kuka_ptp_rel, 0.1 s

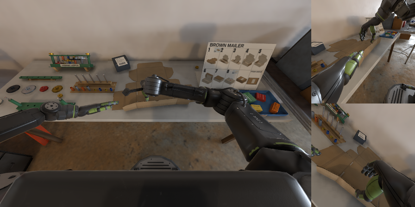R joints 65 14 -79 103 28 -83 69, 485 60 825, 9 3 -100, 96 26 9, 52, tips 15 13 124, 21 81 125, 4 81 125, -12 82 122, -27 83 109. L joints 33 83 -64 107 141 -36 -45, 352 263 782, -24 -54 -81, -82 55 -13, 30, tips 56 -104 74, 27 -143 97, 4 -154 102, -18 -145 97, -40 -120 88. Torso joints 340. Base. Head 0 55. Camera 94 2 1298, 57 0 -82, 0 -100 0

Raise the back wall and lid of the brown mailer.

R: PTP_REL {A1 -0.76, A2 -1.18, A3 -1.38, A4 -0.49, A5 -1.88, A6 -1.25, A7 3.07}
R: GRIP(52.5)
L: PTP_REL {A1 -0.22, A2 -0.76, A3 0.57, A4 -2.62, A5 3.26, A6 -2.24, A7 -0.61}
L: GRIP(29.5)
